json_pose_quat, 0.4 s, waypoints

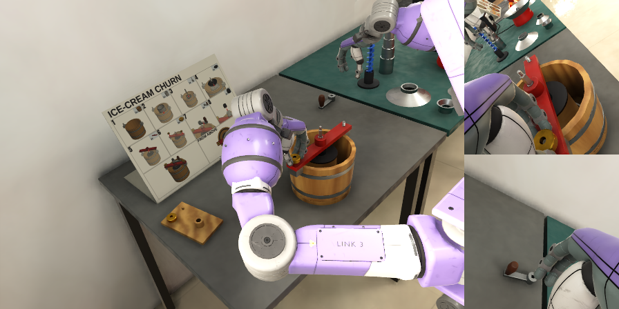R 661 -269 961, 0 0 -100, 97 -26 0, 47, tips 15 16 124, 24 77 125, 7 78 125, -10 40 66. L 519 143 944, 0 0 -100, -13 99 0, 19, tips 15 -30 124, 23 -65 125, 5 -63 124, -10 -43 56. Base. Camera -19 678 1557, 66 -44 -61, -64 -76 -14
{"right": {"position": [0.661, -0.269, 0.961], "rotation": [0.000, -0.794, -0.608, 0.001], "gripper": 0.047, "thumb": [0.015, 0.016, 0.124], "index": [0.024, 0.077, 0.125], "middle": [0.007, 0.078, 0.125], "ring": [-0.010, 0.040, 0.066]}, "left": {"position": [0.519, 0.143, 0.944], "rotation": [0.002, 0.066, -0.998, 0.002], "gripper": 0.019, "thumb": [0.015, -0.030, 0.124], "index": [0.023, -0.065, 0.125], "middle": [0.005, -0.063, 0.124], "ring": [-0.010, -0.043, 0.056]}, "base": [0.000, 0.000, 0.000]}

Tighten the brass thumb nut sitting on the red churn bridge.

{"left": {"position": [0.520, 0.143, 0.944], "rotation": [0.000, -0.082, -0.997, 0.001], "gripper": 0.004, "thumb": [0.015, -0.051, 0.117], "index": [0.022, -0.054, 0.122], "middle": [0.006, -0.054, 0.121]}}
